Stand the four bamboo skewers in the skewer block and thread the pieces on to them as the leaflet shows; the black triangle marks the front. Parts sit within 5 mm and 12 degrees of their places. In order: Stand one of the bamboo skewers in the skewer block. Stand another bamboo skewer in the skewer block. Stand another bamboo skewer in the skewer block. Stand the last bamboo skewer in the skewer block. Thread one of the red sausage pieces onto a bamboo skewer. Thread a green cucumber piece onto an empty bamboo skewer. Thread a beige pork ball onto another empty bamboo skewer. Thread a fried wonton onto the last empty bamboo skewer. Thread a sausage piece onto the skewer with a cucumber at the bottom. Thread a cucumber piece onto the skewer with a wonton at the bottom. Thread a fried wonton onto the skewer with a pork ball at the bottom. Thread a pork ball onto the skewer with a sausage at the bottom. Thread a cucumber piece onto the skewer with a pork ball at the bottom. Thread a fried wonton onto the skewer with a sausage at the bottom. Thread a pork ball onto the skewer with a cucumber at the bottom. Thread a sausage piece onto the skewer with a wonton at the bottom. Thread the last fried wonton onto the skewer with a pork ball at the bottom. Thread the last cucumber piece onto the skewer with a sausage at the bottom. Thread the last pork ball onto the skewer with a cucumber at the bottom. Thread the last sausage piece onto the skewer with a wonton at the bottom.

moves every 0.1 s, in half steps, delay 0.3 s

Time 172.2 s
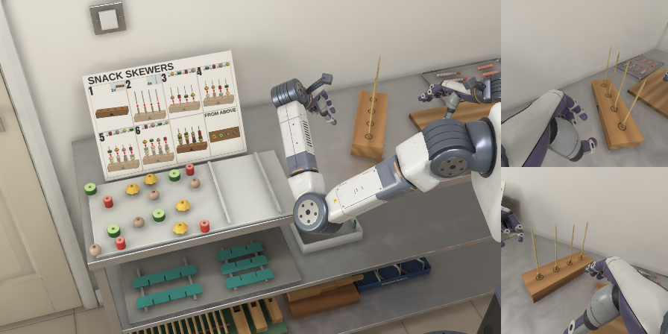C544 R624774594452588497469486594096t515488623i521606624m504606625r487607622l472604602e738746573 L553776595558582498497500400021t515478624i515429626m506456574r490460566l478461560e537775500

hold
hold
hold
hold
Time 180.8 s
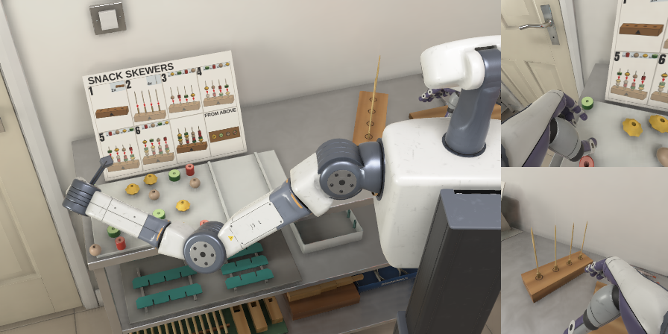C544 R624774594452588498470486594096t515488623i521606624m504606625r487607622l472604602e723731525 L396797536531587539579500438021t515478624i515429626m506456574r490460566l478461560e474768470

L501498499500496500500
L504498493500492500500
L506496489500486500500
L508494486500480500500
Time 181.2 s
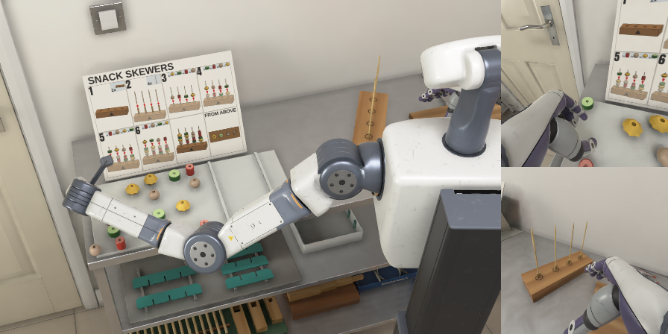C544 R624774594452588498470486594096t515488623i521606624m504606625r487607622l472604602e723731525 L396797536531587539579500439021t515478624i515429626m506456574r490460566l478461560e474768470

L511494480500476500500
L511494474501474499500
L510494473501474499500
L511498474500474500500
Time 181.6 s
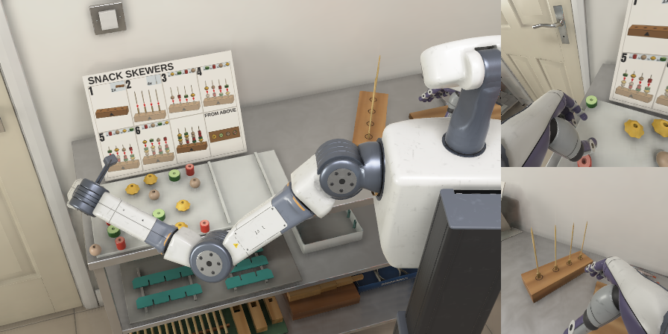C544 R624774594452588498470486594096t515488623i521606624m504606625r487607622l472604602e723731525 L397796533526587542586500449021t515478624i515429626m506456574r490460566l478461560e477771466

L512502473500472500500
L514502469500470500500
L514504466500468500500
L514506466500468500500
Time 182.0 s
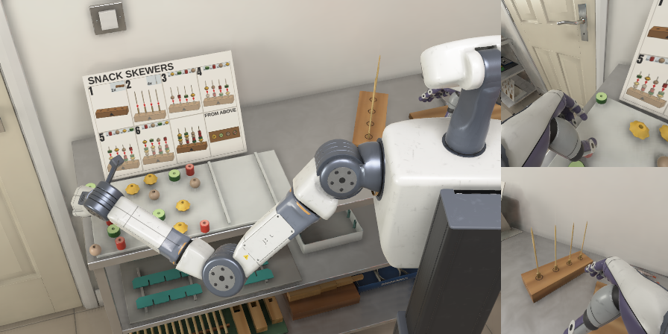C544 R624774594452588498470486594096t515488623i521606624m504606625r487607622l472604602e723731525 L399795528516587547594500467021t515478624i515429626m506456574r490460566l478461560e484777461

L512510473500476500500
L510512484500486500500e520510491
L506516497499494499500
L504524507
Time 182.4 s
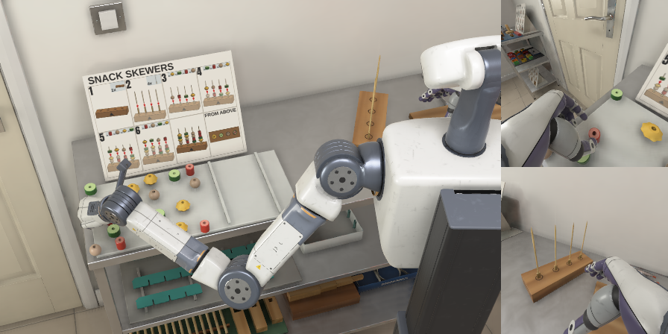C544 R624774594452588498470486594096t515488623i521606624m504606625r487607622l472604602e723731525 L402796521505587550600500490021t515478624i515429626m506456574r490460566l478461560e492783457

L502528516
L502528518
L500522517
L499516513
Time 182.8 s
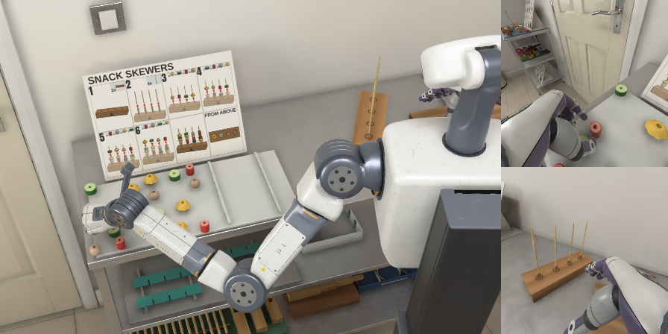C544 R624774593452588498470486594096t515488623i521606624m504606625r487607622l472604602e723731525 L403800520503587549600499494021t515478624i515429626m506456574r490460566l478461560e495785457

hold
L500502503
hold
hold
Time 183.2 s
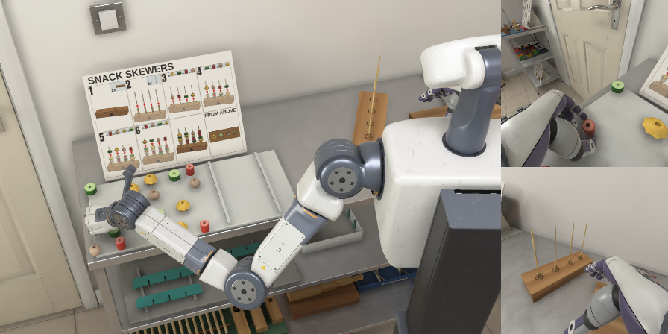C544 R624774594452588498470486594096t515488623i521606624m504606625r487607622l472604602e723731525 L403805524503587549600499494021t515478624i515429626m506456574r490460566l478461560e496786459

Lt500495500i500507500
hold
Lt500495500i500507499
Lt500496500i500507499
Lt500496500i500506500
Lt500498499i500503499
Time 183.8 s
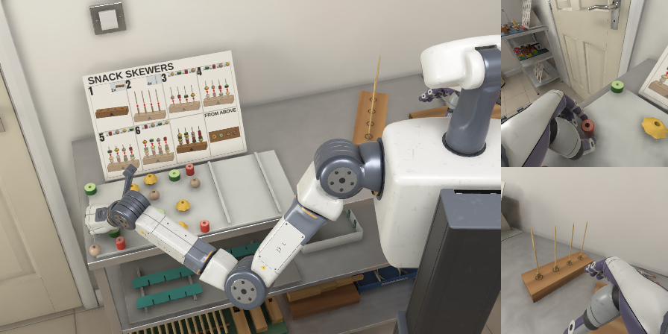C544 R624774594452588498470486594096t515488623i521606624m504606625r487607622l472604602e723731525 L403805524503587549600499494015t515475624i515433626m506456574r490460566l478461560e496786459

Lt500493498i501507498m500500497r500500498l501500498
Lr500500497
Lt500491498i501507498m500500497l501500497
Lt501491498m500500497r500500497
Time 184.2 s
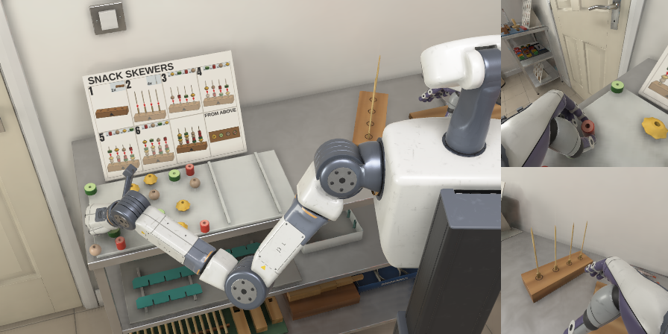C544 R624774594452588498470486594096t515488623i521606624m504606625r487607622l472604602e723731525 L403805524503587549600499494012t515473625i515437626m506456574r490460566l478461560e496786459

Lm500500497r500500497l500500498
Lt501492498m500500497l500500498
Lm500500497r500500497l500500498
hold
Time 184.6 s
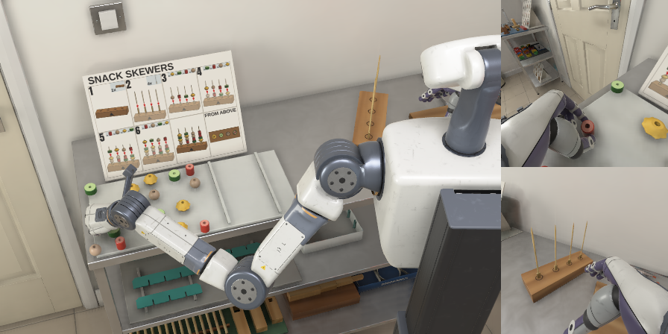C544 R624774594452588498470486594096t515488623i521606624m504606625r487607622l472604602e723731525 L403805524503587549600499494011t515472624i515437625m506456571r490460563l479461557e496786459

L500496500i501508498m500500497r500499498l500499498
L500492500
L500486500
L500482500m500500499r500499499l500499499
L500480500
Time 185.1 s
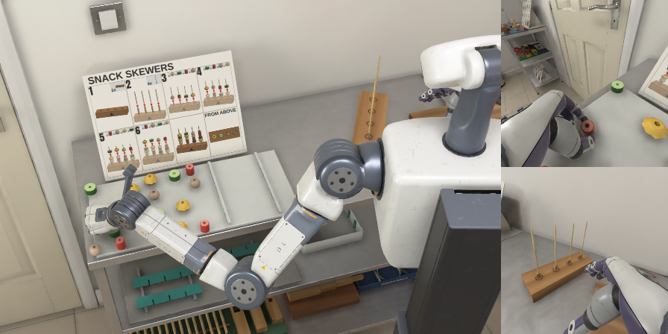C544 R624774594452588498470486594096t515488623i521606624m504606625r487607622l472604602e723731525 L403805524503587549600499494011t515472624i515437625m506456566r490460559l479461554e496786459

L500478500
L499476499
L499480499
L500484500
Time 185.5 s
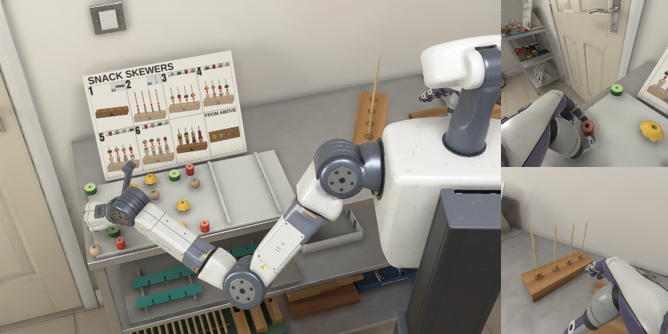C544 R624774594452588498470486594096t515488623i521606624m504606625r487607622l472604602e723731525 L403801524503587549600499494011t515472624i515437626m507456565r490458558l479459552e495785459

L500490500
hold
hold
hold
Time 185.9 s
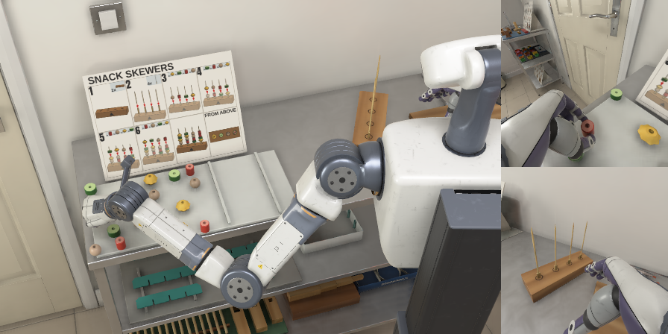C544 R624774594452588498470486594096t515488623i521606624m504606625r487607622l472604602e723731525 L403797524503587549600500494011t515472624i515437626m507456564r490458558l478459552e494784459

L506494506500502500500
L514488511500504500500
L521482518500508500500
L526476525500512500500
L534466534500516500500
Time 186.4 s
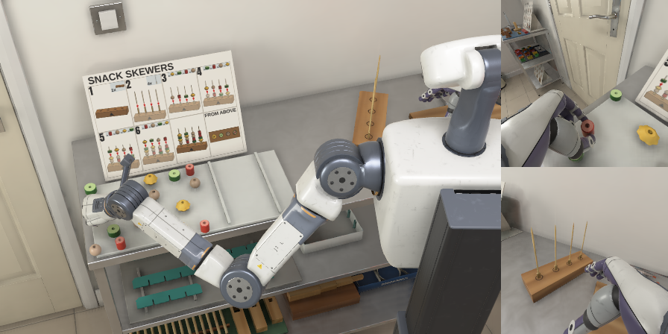C544 R624774594452588498470486594096t515488623i521606624m504606625r487607622l472604602e723731525 L403796524504587549600499494011t515472624i515437626m507456564r490458558l478459552e493784459

L543460542500520500500
L550454546500522500500
L554454547501522499500
L559458549501524499500
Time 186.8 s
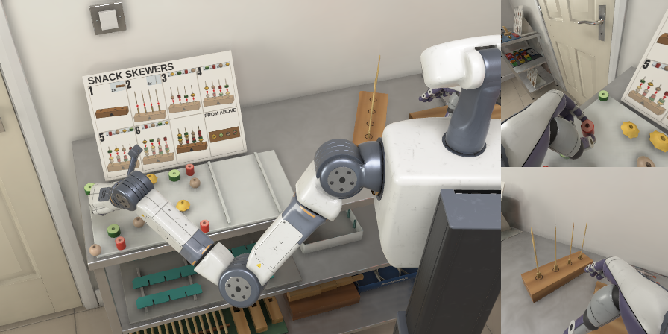C544 R624774594452588498470486594096t515488623i521606624m504606625r487607622l472604602e723731525 L409790529508587549599500486011t515472624i515437626m507456564r490458558l478459552e492784459

L561460552500524500500
L564464549500522500500
L566470547500522500500e487492507
L567472546500524500500
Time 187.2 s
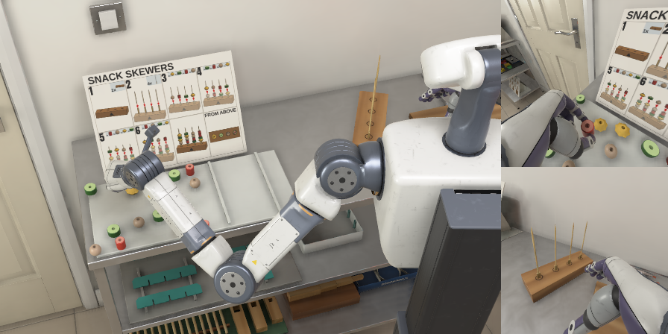C544 R624774594452588498470486594096t515488623i521606624m504606625r487607622l472604602e723731525 L421781540516587547595500469011t515472624i515437626m507456564r490458558l478459552e490782460

L568474544501522499500
L571476544501522499500
L571476544500522500500
L571478542500522500500
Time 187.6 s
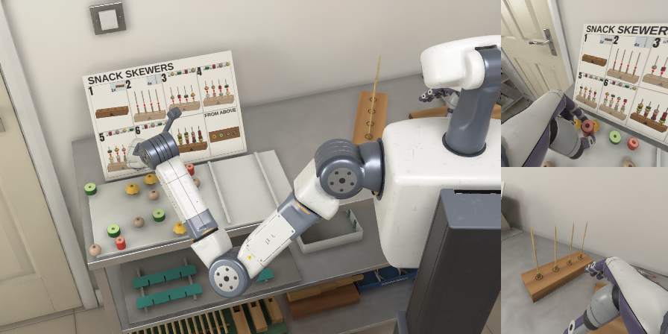C544 R624774594452588498470486594096t515488623i521606624m504606625r487607622l472604602e723731525 L436774550523587544589500454011t515472624i515437626m507456564r490458558l478459552e487780462

L574482541501522499500
L574484541501522499500
L577484541500522500500
L577484541500522500500
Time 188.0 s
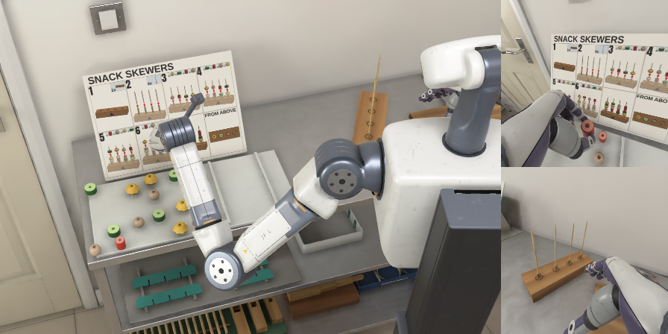C544 R624774594452588498470486594096t515488623i521606624m504606625r487607622l472604602e723731525 L452769559530587539580500440011t515472624i515437626m507456564r490458558l478459552e485779466

L577484541500520500500
L578484543501520499500
L578486546501522499500e479482536
L577486544500522500500
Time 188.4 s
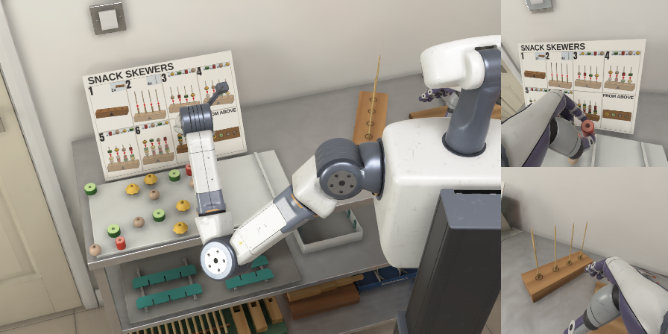C544 R624774594452588498470486594096t515488623i521606624m504606625r487607622l472604602e723731525 L469765568535587534569500428011t515472624i515437626m507456564r490458558l478459552e483778472

L576486543500520500500
L577486544501520499500
L577488544501522499500
L577486544500522500500
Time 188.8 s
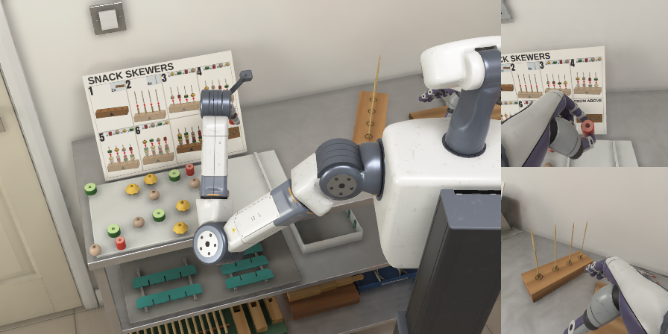C544 R624774594452588498470486594096t515488623i521606624m504606625r487607622l472604602e723732525 L486762578540587528557500418011t515472624i515437626m507456564r490458558l478459552e478774479

L574486544500520500500
L574484544501520499500
L574482544501522499500
L574480547500522500500
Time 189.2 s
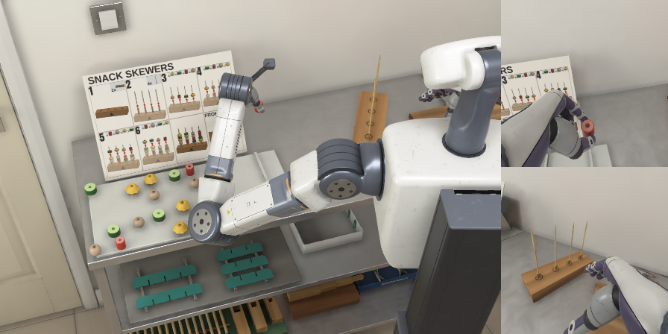C544 R624774594452588498470486594096t515488623i521606624m504606625r487607622l472604602e723732525 L505759588545587520541500409011t515472624i515437626m507456564r490458558l478459552e475768494

L577482550500522500500e531494580
L577484547501522499500
L577484544501522499500
L573484543500520500500
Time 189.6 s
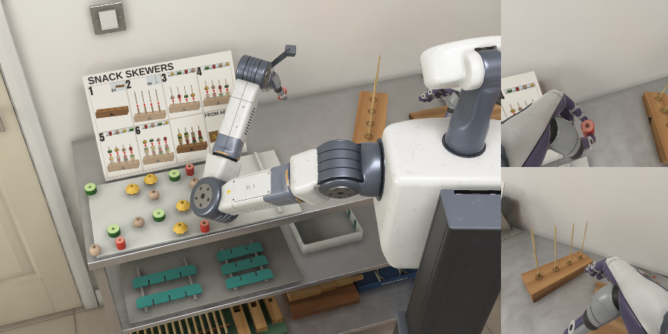C544 R624774593452588498470486594096t515488623i521606624m504606625r487607622l472604602e723732525 L519756597547587514528500404011t515472624i515437626m507456564r490458558l478459552e477766506

L573486543500520500500
L576490543501520499500
L577492541501520499500
L577492541501518499500
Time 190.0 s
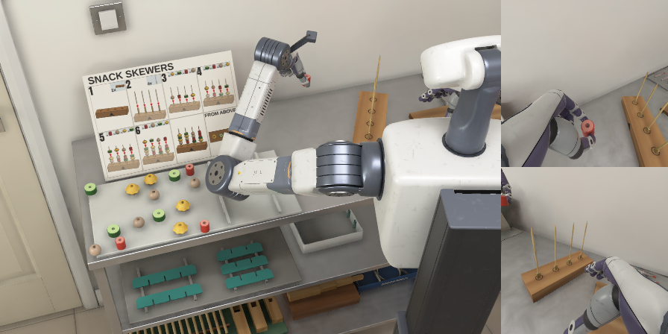C544 R624774594452588498470486594096t515488623i521606624m504606625r487607622l472604602e723731525 L536752606549587506512500401011t515472624i515437626m507456564r490458558l478459552e485764522

L578492543500516500500
L578494540500516500500
L578496537501516499500
L575500534503514500500
